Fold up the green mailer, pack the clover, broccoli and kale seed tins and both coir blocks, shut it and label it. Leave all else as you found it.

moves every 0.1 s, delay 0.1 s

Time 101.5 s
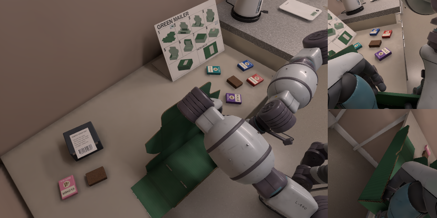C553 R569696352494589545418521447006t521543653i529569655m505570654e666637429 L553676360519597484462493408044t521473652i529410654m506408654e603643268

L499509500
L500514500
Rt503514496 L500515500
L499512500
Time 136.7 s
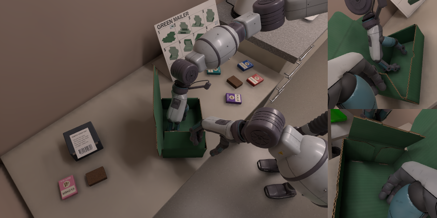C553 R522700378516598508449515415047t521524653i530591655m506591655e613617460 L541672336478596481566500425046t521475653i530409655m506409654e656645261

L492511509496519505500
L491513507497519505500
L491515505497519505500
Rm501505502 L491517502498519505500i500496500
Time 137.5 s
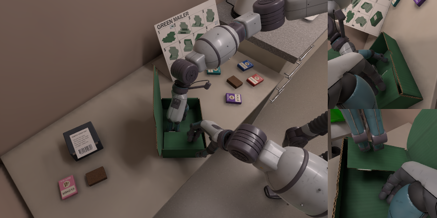C553 R522700378516598508449515415047t521524653i530591655m506592654e613617460 L534683341457590493517500401046t521475653i529408654m506409654e652641259

Rm500504503 L489515507509507498500i501498501
L493509504i501500501
Rm500504503
hold
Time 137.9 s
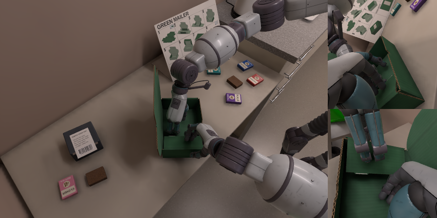C553 R521700378516598508449515415046t521524653i530591655m506591654e613617460 L531687343458591505508509401047t521475653i530406655m506409654e650642262

Li500502500
L498506501t500497500i500505499m500503500
L499512502t500496500i500507499m500504500
Rm499504502 L499518503t500499500i500502500m499500500
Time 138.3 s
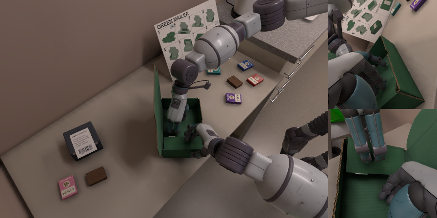C553 R522700378516598508449515415047t521524653i530591655m506592655e613617460 L531688343458591505508509401044t521474653i530408655m506410654e650642263

L499520502t500496500i500502500m500500499
L499517501
Rm500504502 Lt500495499i500504499m500502500
Lm500502500
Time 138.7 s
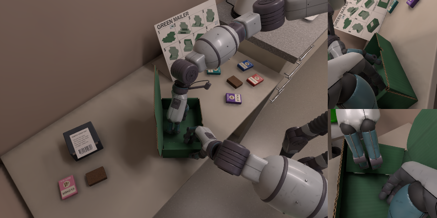C553 R522700378516598508449515415046t521524653i530591655m505591654e613617460 L531694344458591505509509401040t521471653i530410654m506411654e651645265

Lt501496499i500504499m500502500
Lt501495499i500504500m500502500
Lt501494499i500504500
Lt501493499i500505500m500502500
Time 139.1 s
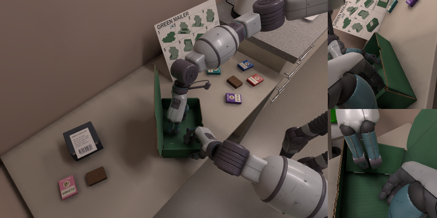C553 R522700378516598508449515415046t521524653i530591655m506591654e613617460 L531694344458591504509509401036t521470653i530412654m506414654e651645265

Lt501492499i500506499m500502500
Lt501491499i500507499m500502500
Lt501490499m500502500
Rm501504503 Lt501493499i500505499m500501500
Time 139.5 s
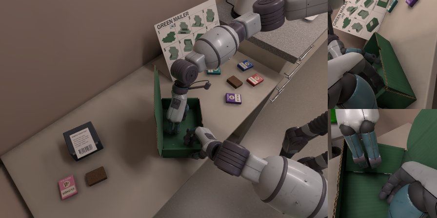C553 R522700378516598508449515415046t521524653i530591655m506591654e613617460 L531694344458591504509509401033t521468653i530414654m506416654e651645265

Lt501496499i500502499
Lt501498500i500501500m500499501
R502498501t501497500i500504500m500509502 Lt501499500i500499500m500498500
R503477498t501496500i500505500m500511502 Lt501499500m500498500
